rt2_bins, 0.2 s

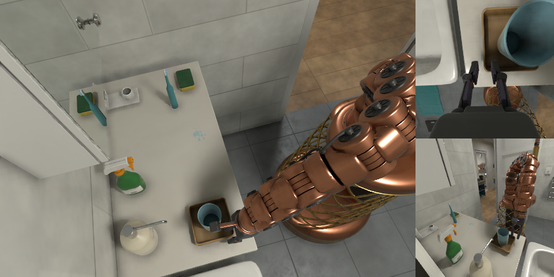R 622 222 897, 36 0 -93, -1 -100 0, 26. Camera 666 369 1802, -5 -48 -88, -97 24 -7

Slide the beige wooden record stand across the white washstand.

0 116 128 156 128 128 128 186
